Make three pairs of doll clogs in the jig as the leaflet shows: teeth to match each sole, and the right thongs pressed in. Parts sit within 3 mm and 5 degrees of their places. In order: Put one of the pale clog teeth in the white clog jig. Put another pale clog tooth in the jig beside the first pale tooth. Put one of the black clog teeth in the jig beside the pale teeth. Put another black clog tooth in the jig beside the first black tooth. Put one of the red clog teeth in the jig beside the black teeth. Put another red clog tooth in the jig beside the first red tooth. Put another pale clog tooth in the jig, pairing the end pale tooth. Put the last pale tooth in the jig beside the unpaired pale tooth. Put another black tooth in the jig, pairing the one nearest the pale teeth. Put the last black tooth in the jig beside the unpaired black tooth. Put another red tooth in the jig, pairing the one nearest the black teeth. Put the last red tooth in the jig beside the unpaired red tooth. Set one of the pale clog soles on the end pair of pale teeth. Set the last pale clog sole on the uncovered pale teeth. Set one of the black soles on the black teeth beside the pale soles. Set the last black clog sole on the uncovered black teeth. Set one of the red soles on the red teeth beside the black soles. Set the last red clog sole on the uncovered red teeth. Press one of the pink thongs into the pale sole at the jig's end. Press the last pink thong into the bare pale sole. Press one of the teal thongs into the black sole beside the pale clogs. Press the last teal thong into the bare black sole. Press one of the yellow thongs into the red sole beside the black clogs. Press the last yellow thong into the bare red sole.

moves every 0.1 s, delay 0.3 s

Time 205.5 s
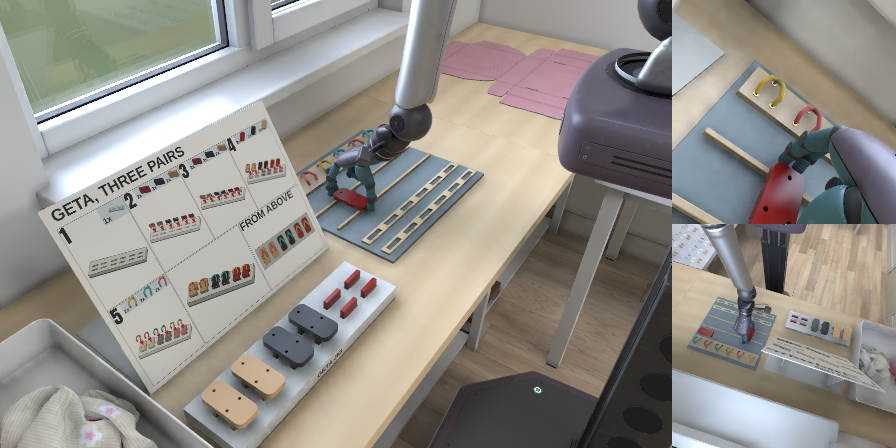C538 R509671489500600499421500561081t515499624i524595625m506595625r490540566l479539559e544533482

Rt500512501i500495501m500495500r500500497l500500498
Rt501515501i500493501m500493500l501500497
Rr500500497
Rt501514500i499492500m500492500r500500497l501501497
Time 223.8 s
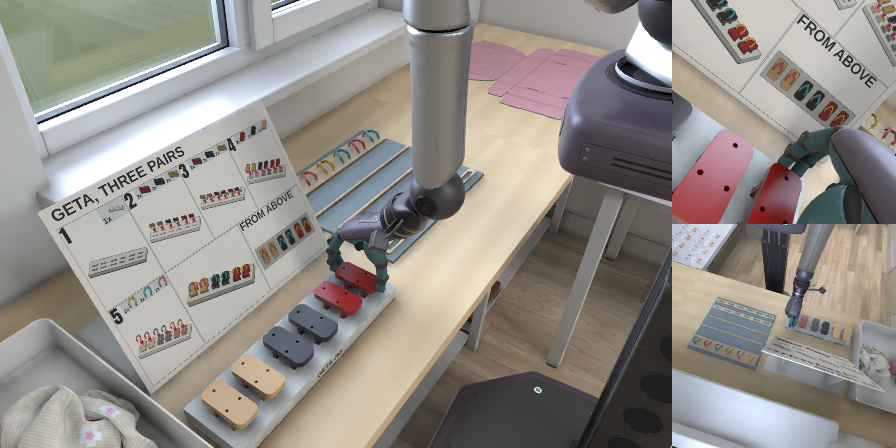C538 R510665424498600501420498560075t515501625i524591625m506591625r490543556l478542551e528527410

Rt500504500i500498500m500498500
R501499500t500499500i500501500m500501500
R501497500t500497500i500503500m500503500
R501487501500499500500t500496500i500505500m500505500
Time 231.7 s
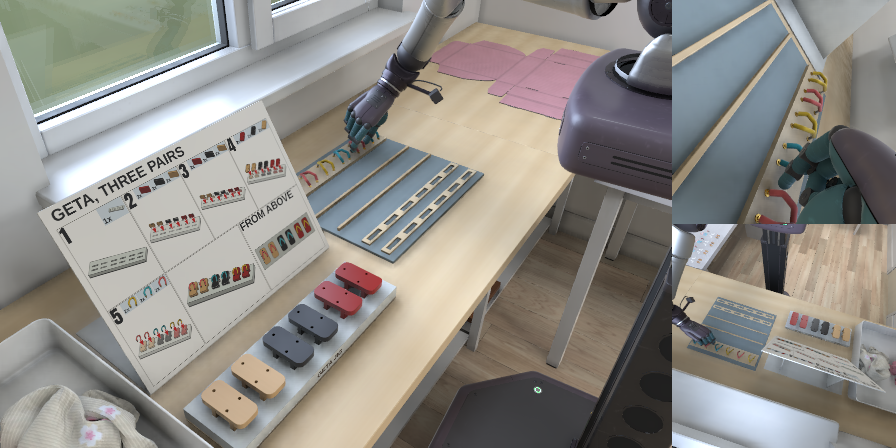C538 R515669541471594518440497420021t515522624i515572625m506544574r490540566l479539559e554559495

Rt500504499i500496499m500500498r500500498l500500499
Rm500500497r500500497l500500498
Rt500506499i500494499m500500497l500500497
Rm500500497r500500497
Rm500500497l501501498
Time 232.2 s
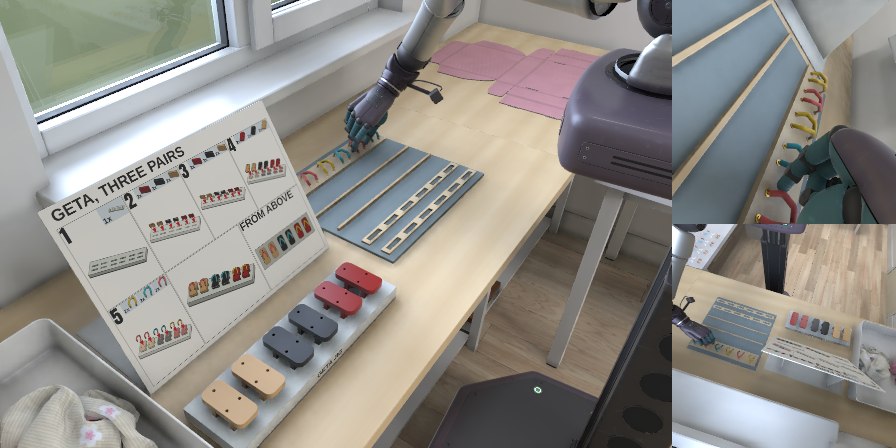C538 R515669541471594518440497420019t515523625i515570626m506544574r490540566l479539559e554559495

Rr499501498
R501492500
R501481500
R501465496
R501451488
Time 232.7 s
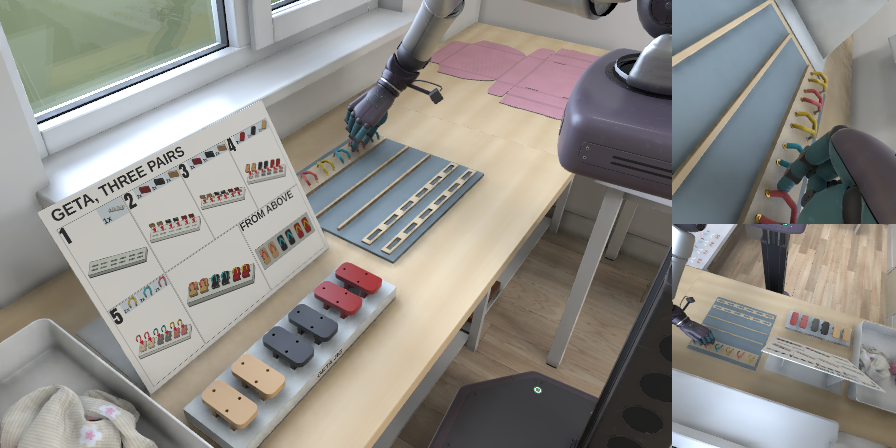C538 R515669541471594518440497420018t515524624i515569626m506544569r490541562l479540556e554559495

R499450472
R498462452
R497479436500499500500
R497491429
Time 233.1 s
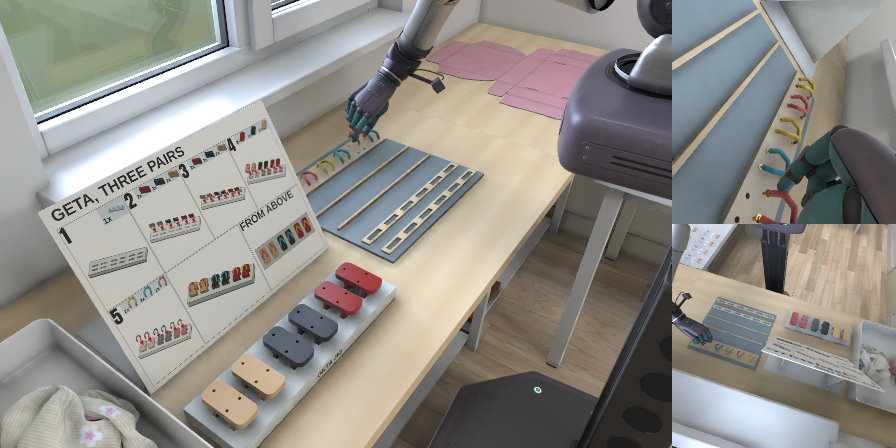C538 R515658540471594518440497420018t515524624i515569626m506544569r490541561l479540556e551545492

R497497426
R497500425
R498500425
R497500425
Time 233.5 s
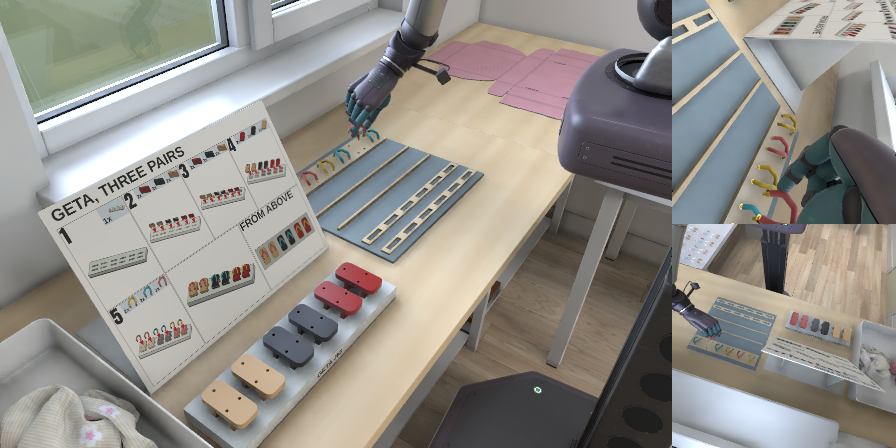C538 R514651523470594519440497420018t515524624i515569626m506544569r490541561l479540556e545533483

R497499426
R497499425
R495499426
R493499426
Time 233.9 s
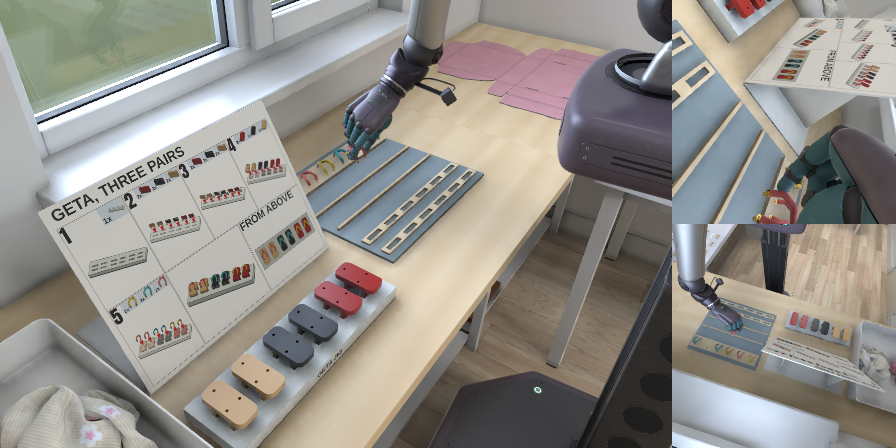C538 R513651499470594519440497420018t515524624i515569626m506544569r490541561l479540556e541525473

R489499427
R485499428
R480499430500499500500
R476499431
